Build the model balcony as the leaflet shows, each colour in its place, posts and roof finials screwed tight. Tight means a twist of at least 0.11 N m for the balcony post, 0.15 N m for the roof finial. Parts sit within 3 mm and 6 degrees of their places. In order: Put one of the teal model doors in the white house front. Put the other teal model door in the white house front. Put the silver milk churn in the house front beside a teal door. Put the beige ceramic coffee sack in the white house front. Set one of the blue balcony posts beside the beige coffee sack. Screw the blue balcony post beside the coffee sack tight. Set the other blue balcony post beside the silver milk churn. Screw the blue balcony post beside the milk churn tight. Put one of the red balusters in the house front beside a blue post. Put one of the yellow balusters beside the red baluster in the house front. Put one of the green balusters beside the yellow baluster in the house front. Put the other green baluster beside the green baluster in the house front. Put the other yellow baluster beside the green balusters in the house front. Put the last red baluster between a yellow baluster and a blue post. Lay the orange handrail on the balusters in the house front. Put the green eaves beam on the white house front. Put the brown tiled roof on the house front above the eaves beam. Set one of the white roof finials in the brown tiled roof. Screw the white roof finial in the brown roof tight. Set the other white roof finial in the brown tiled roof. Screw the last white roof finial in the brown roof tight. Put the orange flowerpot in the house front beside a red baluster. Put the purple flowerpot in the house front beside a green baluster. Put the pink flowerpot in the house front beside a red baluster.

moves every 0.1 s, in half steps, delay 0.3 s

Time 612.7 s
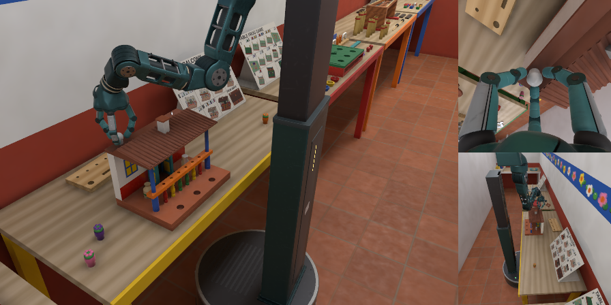C532 R418635490501600501595499468032t500475652i521512653m479512653e486597517

R500500502500470500500
hold
hold
Rt500502500i497498500m503498500
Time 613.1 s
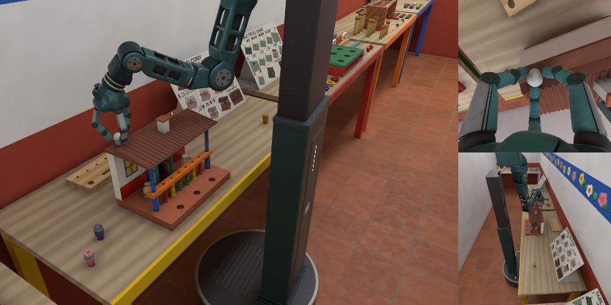C532 R418635490501600501599499512032t500475652i521512653m479512653e489599522

Rt500505500i495497500m505497500
hold
Rt500505500i495497499m505497499
Rt500501499i497498498m503498498
Rt500504498i493496496m507496496
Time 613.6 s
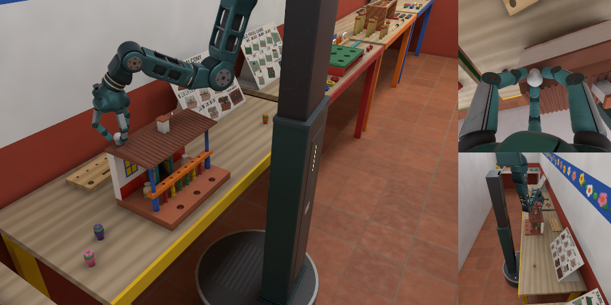C532 R418635490501600501599499516028t500477652i519511653m481511653e490599522

Rt500507496i489493494m511494494
Rt500509496i488493494m512493494
R500500500500502500500t500508497
R500498500500516500500
R500498500500534500500
R500500500500550500500
R500500500500562500500
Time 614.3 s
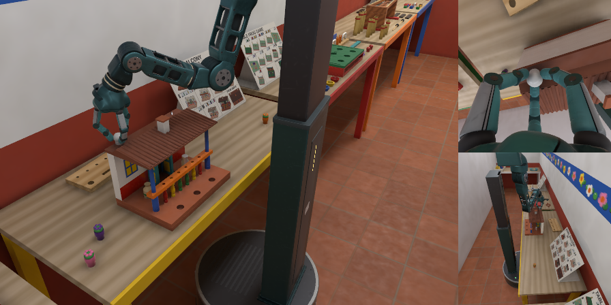C532 R418635490501600501599499515023t500480652i517510652m483510652e490599522

R500500500500566500500
R500500500500568500500
R500500500502568500500
R500500500502566500500
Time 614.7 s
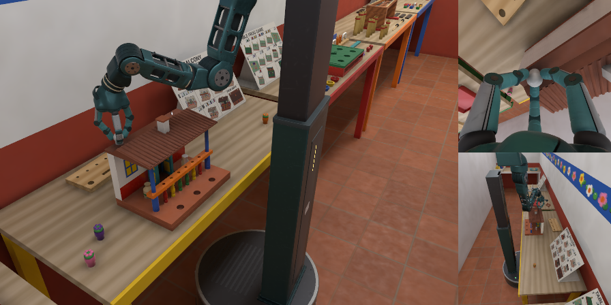C532 R418635490501600500598499480023t500480652i517510652m483510652e488598519

R500500500500566500500
R500500500500566500500
R500498500500556500500
R500498500500542500500t500506497i492495496m508495496
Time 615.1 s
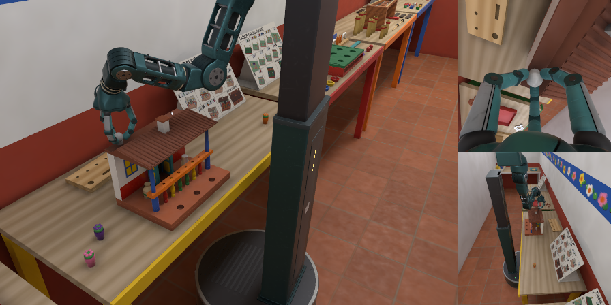C532 R418635490501600500579500439023t500480652i517510652m483510652e483595514

R500500500500524498500t500502499i497498499m503498499
Rt500499500i501500500m499500500
R500498500500500500500t500499500i501501500m499501500
Rt500498500i501501500m498501500
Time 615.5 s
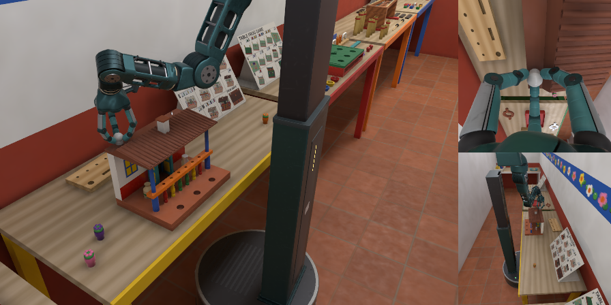C532 R418635490500600500545500411023t500480652i517510652m483510652e478592511

Rt500498500i502501500m498501500
Rt500498500
Rt500499500
R502500500500496500500t500499500i501501500m499501500
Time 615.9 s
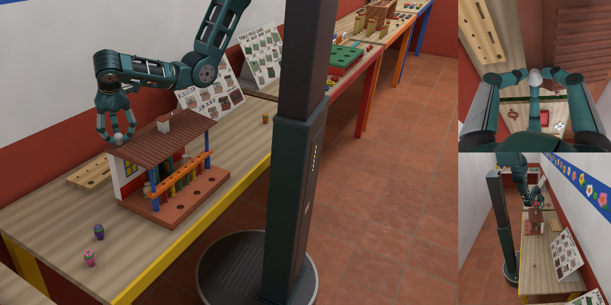C532 R418635490500600500539500408027t500478652i519511653m481511652e477592510

R502500500500478500500
R500500500500458500500
R500500500500438500500
R500500502500424500500
R500500502500418500500t500499500
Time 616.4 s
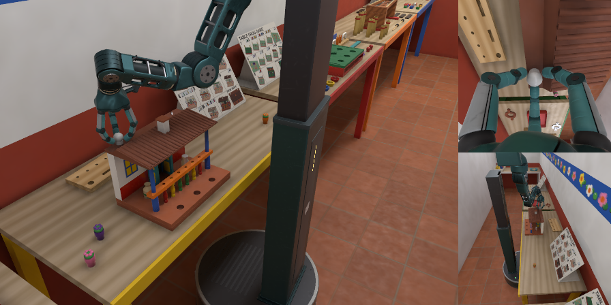C532 R418635490501600500542500409031t500476652i521512653m479512653e478593511

R500500500500418500500
R500500500498416500500
R500500502498420502500
R500500502500432502500
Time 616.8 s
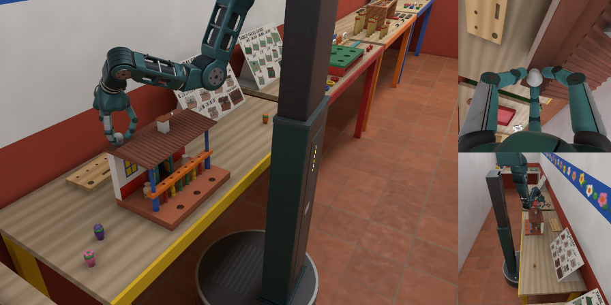C532 R418635490501600501585499447032t500476652i521512653m479512653e484596515

R500500500500446500500
R500500500498470500500
hold
R500500500500500500500
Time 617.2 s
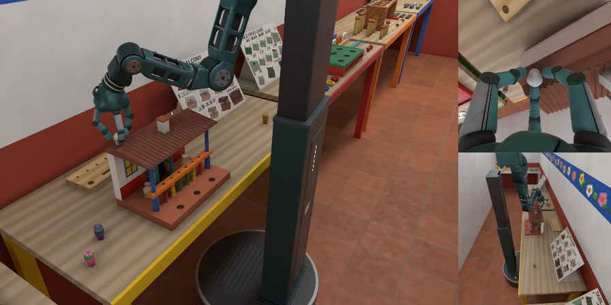C532 R418635490500600501600500502032t500475652i521512653m479512653e489599521

R500500500t500502500i497498500m503498500
Rt500504500i495497500m505497500
hold
Rt500504501i499499500m505497500
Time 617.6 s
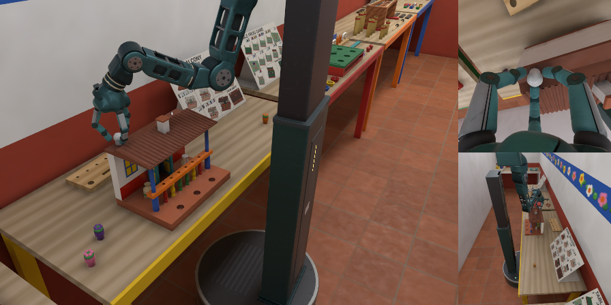C532 R418635490500600500599500516032t500475652i521512653m479512653e490599522

Rt500504500m500500499
Rt500501499i496498498m503498498
Rt500504497i491495496m508496496
Rt500506497i487493494m512493495
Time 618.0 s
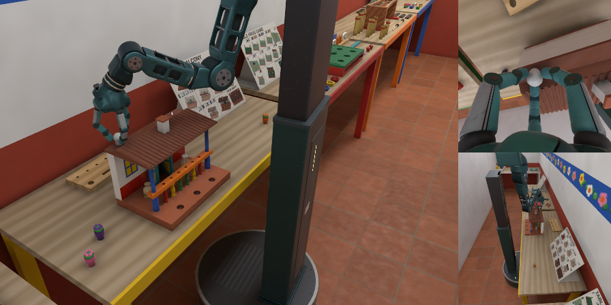C532 R418635490500600501599500516025t500479653i519511653m482510653e490599522

R500500500500502500500m511494495
R500500500500516500500
R500500500500534500500t500506497
R500500500500550500500
R500500500500562500500t500507497m511494495
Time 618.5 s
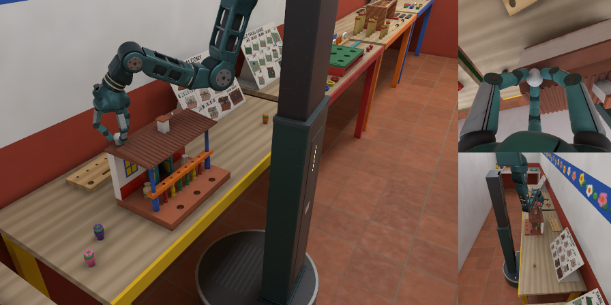C532 R418635490500600501599499515023t500480652i517510653m483510652e490599522

R500500500500566500500
R500500502502566500500i488493494
R500500502502568500500
R500500500500568500500m512493494
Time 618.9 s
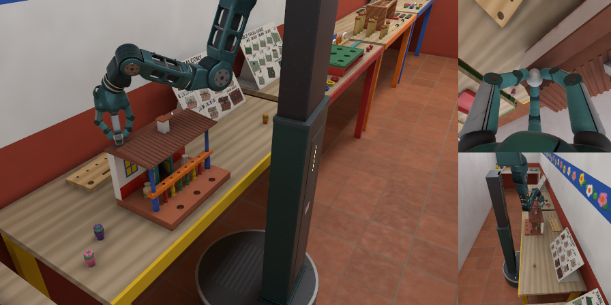C532 R418635490501600500596499474023t500480652i517510653m483510652e488598519

R500500500500568500500
R500498500500564500500
R500498500500554498500
R502498500500542498500
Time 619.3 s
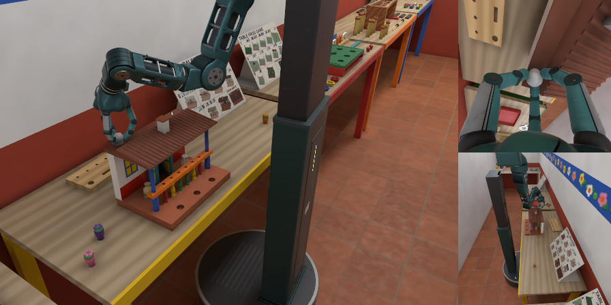C532 R418635490500600500571500429023t500480652i517510653m483510652e483595514

R502498500502524500500
hold
hold
hold
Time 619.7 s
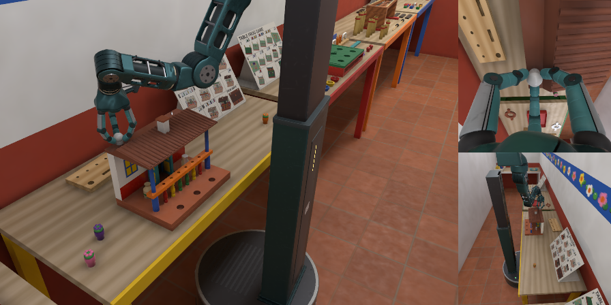C532 R418635490501600500540499408023t500480652i517510653m483510652e478592511

hold
Rt500504499i494497498m506497498
Rt500499500i499500500m501500500
Ri501500500m499500500
Rt500498500i501501500m499501500
Ri502501499m498501499
Rt500498499
Rt500498500i502501500
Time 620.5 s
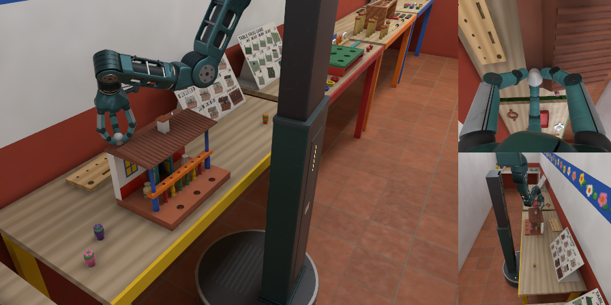C532 R418635490501600500539500408025t500479652i518510653m482510653e477592510

Rt500499500i502501500m498501500
R500500500500490500500
R498500500500470500500
R500500500498448500500
R500500500498428500500
R500502502500420500500
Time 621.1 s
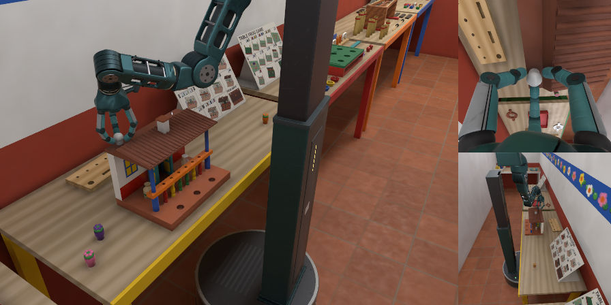C532 R418635489501600500542500409031t500476652i521512652m479512652e478592510

R500500502500418500500t500499501
R502500502500418500500
R500500502500416502500
R500500502498424502500
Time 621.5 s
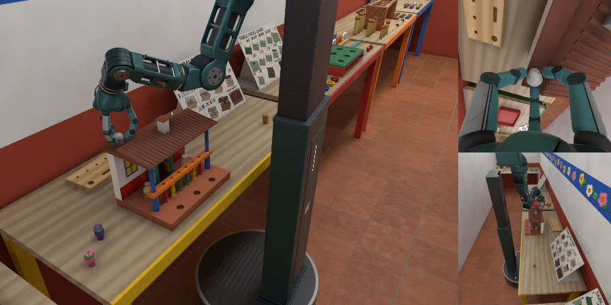C532 R418635489501600500580499440032t500476652i521512652m479512652e483596515

R500498502498438500500
R500500500500458500500
R498500500
hold
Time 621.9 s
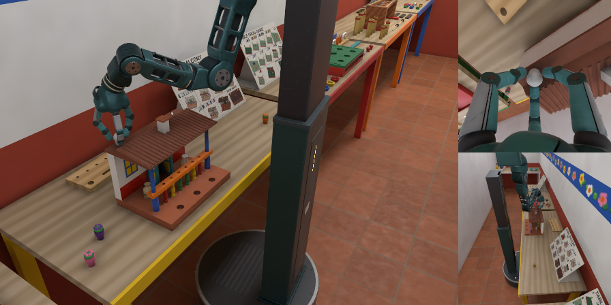C532 R418635490501600501600499497033t500475653i521512652m479512652e489599521

hold
Rt500506500i496498500m504498500
hold
Rt500506500i496498500m504498500
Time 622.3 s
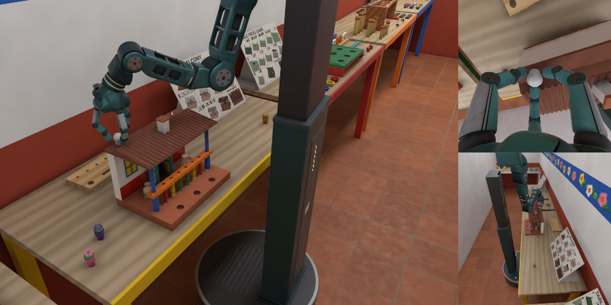C532 R418635490500600501599499516033t500475653i521512652m479512652e490599522

Rt500501500i495497500m502499500
R500500500500508500500t500504498i496498498m504498498
R502500500500524500500t500507496i493496496m508495496
R500500500500542500500t500508497i493496496
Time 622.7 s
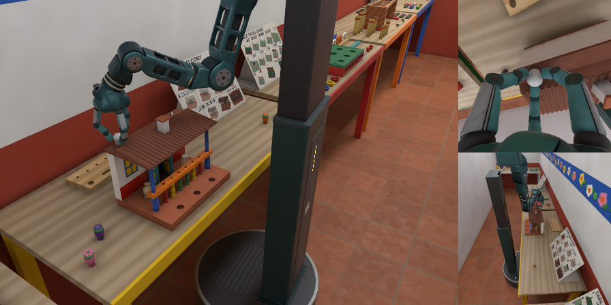C532 R418635490500600501599500515026t500479653i519511653m481511653e490599522

R500500500500558500500
R500498500500566500500t500507497i492496496
R502498500500566500500t500507497m509495496
R500500500500566500500t500508497i491495496
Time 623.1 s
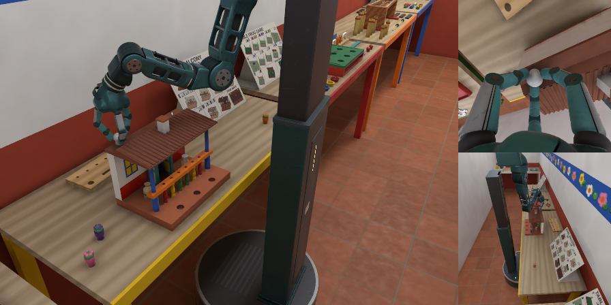C532 R418635490501600501600499498023t500480652i517510652m482510652e489599521

R500500500500568500500
R502498500500568500500m510494496
R502500500502566500500t500509496i490494495m510494495
R500500498502560498500
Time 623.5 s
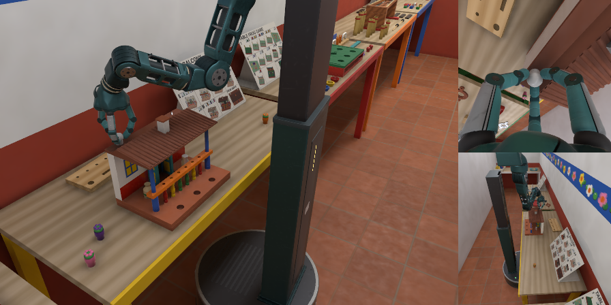C532 R418635490501600500587499450023t500481653i517510652m482510652e485597516

R500498500500550498500m511494495
R500498500500534500500t500505498i495497498m505497498
Rt500499500i499500500m500500501
Ri501500500m499501500
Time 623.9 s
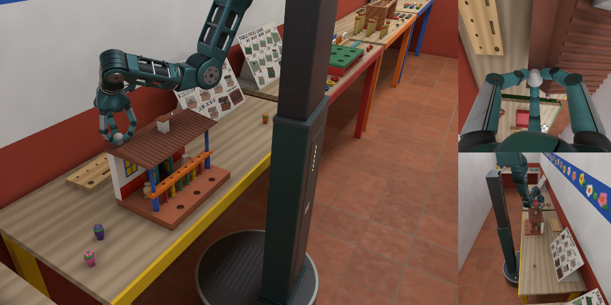C532 R418635490500600500557500418023t500481653i517510652m483510652e479593511

Rt500498500i501501500m498501500
Rt500498500i502501500
Rt500497500i502501500m498501500
Ri502501500
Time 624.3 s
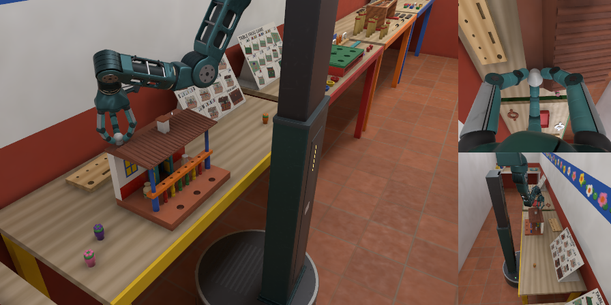C532 R418635490500600500539500408026t500479653i519511653m481511653e477592510

Rt500498500
R502500500
hold
R500500500500490500500
R500500500500470500500
R500500500500448500500
R500500500500428500500
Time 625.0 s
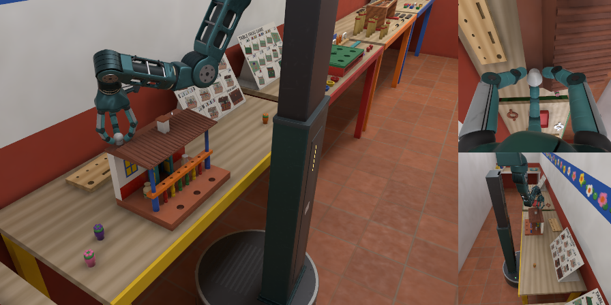C532 R418635490501600500539500408032t500475653i521512653m479512653e477592510

R502500502500418500500
R500500502498418500500
R500500500498418500500
R500500500500418500500
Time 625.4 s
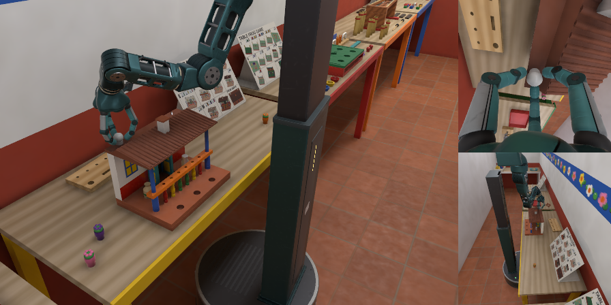C532 R418635489501600501570500429032t500475653i521512653m479512653e482595513

R500500500500424502500
R500500502498438502500
R500500502498458500500
R500500502500482500500
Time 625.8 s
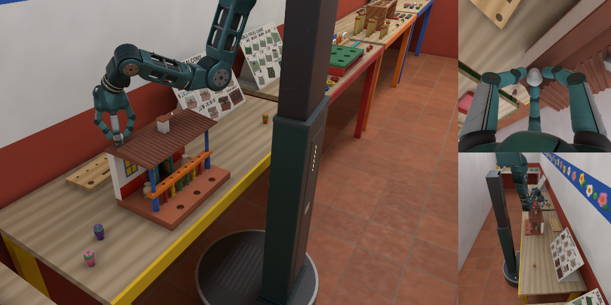C532 R418635489501600501599499483032t500475653i521512653m479512653e488598519

R500500500
R500500500
Rt500506500i495497500m505497500
hold
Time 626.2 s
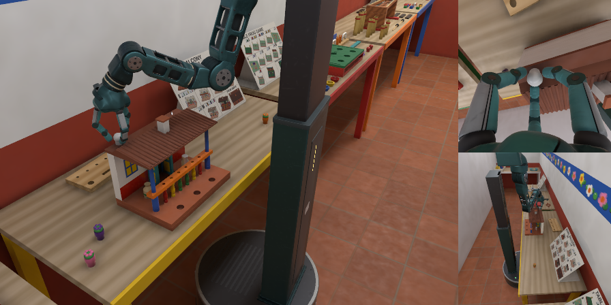C532 R418635490500600501599500516032t500475653i521512653m479512653e490599522

Rt500506500i495497500m505497500
Rt500502499i498499499m502499499
Rt500505497i494497497m506496497
Rt500509496i490494495m510494495
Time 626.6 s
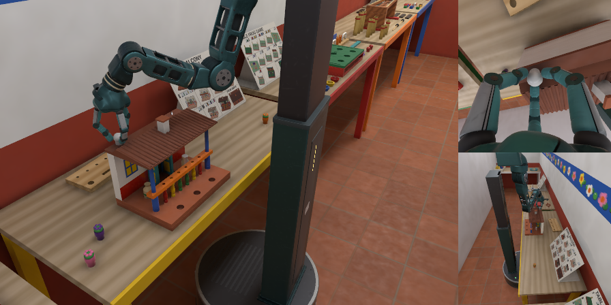C532 R418635490500600501599500516026t500479653i519511653m482511653e490599522

Rt500510496i488493494m512493494
Rt500510496
R500500500500508500500
R500500500500524500500
R500498500500542500500
R500500500500558500500
R500500500500566500500
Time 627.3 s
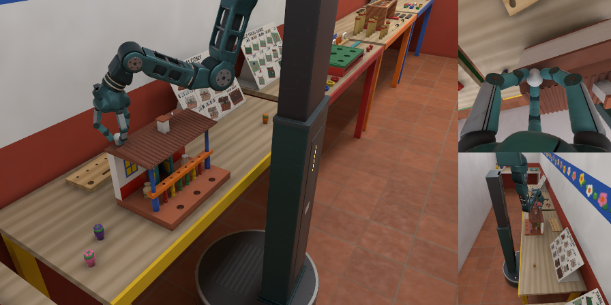C532 R418635490500600501599500515023t500480653i517510652m483510653e490599522

R500498500500566500500
R500498500500568500500
R500500500502568500500
R500500500502566500500
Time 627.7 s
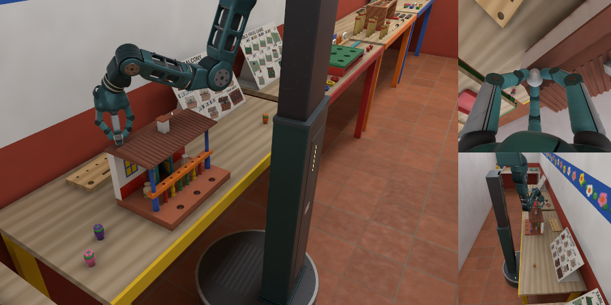C532 R418635490500600500596500474023t500481653i517510652m483510653e488598519

R502498500500566500500
R502498500500562498500
R500498500500550498500
R500498500500532500500
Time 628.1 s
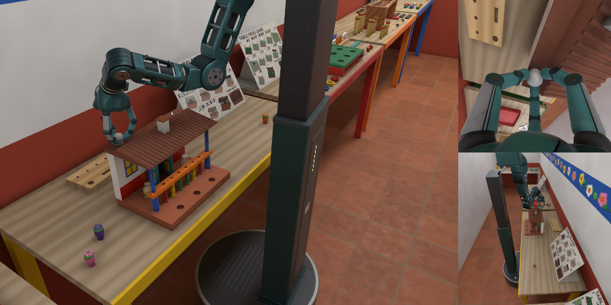C532 R418635490500600500571500430023t500481653i517510652m483510653e482595514

R502498500500514500500
hold
hold
R502498500500500500500t500505498i494497497m506497497
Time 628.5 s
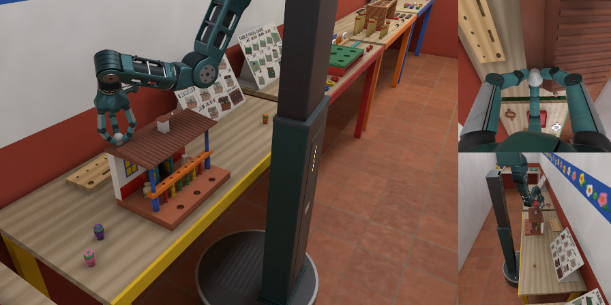C532 R418635490501600500541500409023t500481653i517510652m483510653e478592510

Rt500499500i499500500m500500501
Ri501500500m499500500
Rt500499500i501501500m499501500
Rt500498499i502501499m498501499
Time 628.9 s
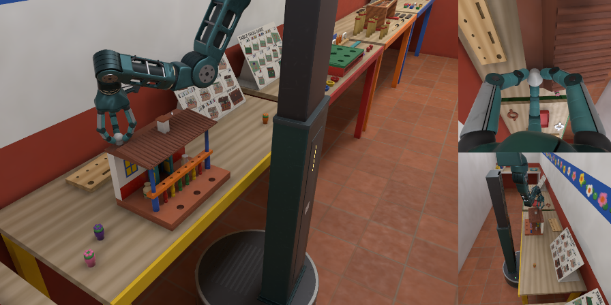C532 R418635490501600500539500408023t500480653i518510653m483510653e477592510

Rt500498500i503501500
Rt500497500m497502500
Rm498501500
R498500500500488500500
R498500500500468500500
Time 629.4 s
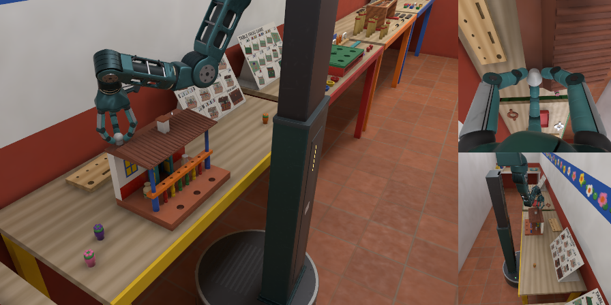C532 R418635490501600500539500408029t500477652i520511652m480511653e477592510

R500500500500448500500
R500500502500430500500
R500500502500420500500
R500500502500416500500
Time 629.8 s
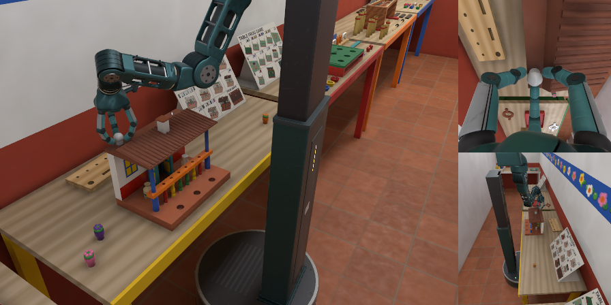C532 R418635490501600500549500413032t500475653i521512653m479512653e479593511

R500500502498416500500
R500500502498418502500
R500500500500426502500
R500500500500438500500
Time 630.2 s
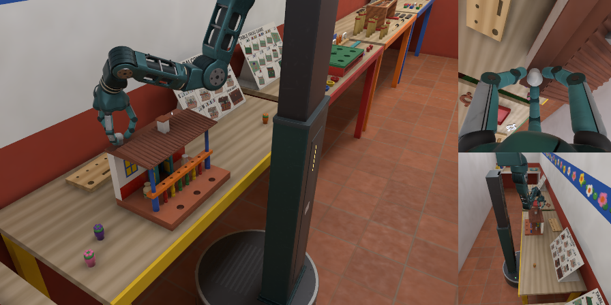C532 R418635490501600501589499454032t500475653i521512653m479512653e485597516

R500500500498458500500
hold
R500500500500496500500
hold
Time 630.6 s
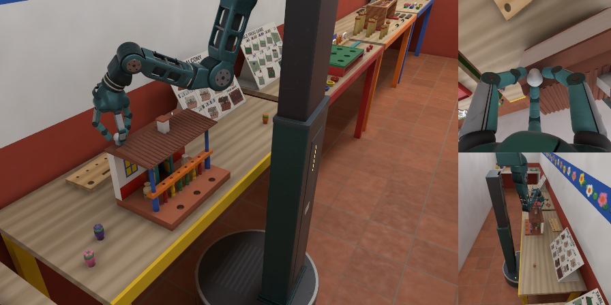C532 R418635490501600501600499508033t500475653i521512653m478512653e489599521

Rt500506500i495497500m505497500
hold
Rt500506500i495497500m505497500
Rt500501499i498499499m501499499
